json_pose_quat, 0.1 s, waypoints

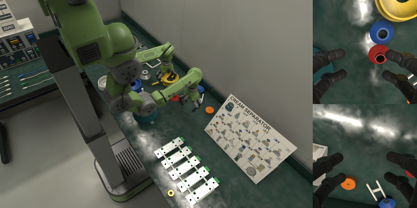R 458 -216 942, 0 0 -100, -26 96 0, 64, tips 19 -40 141, 18 40 141, -18 39 141, -18 -40 141. L 478 66 933, -1 1 -100, 98 -22 -1, 57, tips 18 37 137, 18 -37 137, -18 -37 137, -18 37 137. Base. Camera -136 -773 1919, 34 54 -77, 83 -55 -2
{"right": {"position": [0.458, -0.216, 0.942], "rotation": [0.001, 0.133, -0.991, 0.002], "gripper": 0.064, "thumb": [0.019, -0.040, 0.141], "index": [0.018, 0.040, 0.141], "middle": [-0.018, 0.039, 0.141], "ring": [-0.018, -0.040, 0.141]}, "left": {"position": [0.478, 0.066, 0.933], "rotation": [0.007, -0.781, -0.624, 0.002], "gripper": 0.057, "thumb": [0.018, 0.037, 0.137], "index": [0.018, -0.037, 0.137], "middle": [-0.018, -0.037, 0.137], "ring": [-0.018, 0.037, 0.137]}, "base": [0.000, 0.000, 0.000]}

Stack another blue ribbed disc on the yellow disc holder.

{"right": {"position": [0.457, -0.216, 0.943], "rotation": [0.000, 0.133, -0.991, 0.001], "gripper": 0.063}, "left": {"position": [0.520, 0.075, 0.883], "rotation": [0.002, -0.816, -0.578, -0.001]}}
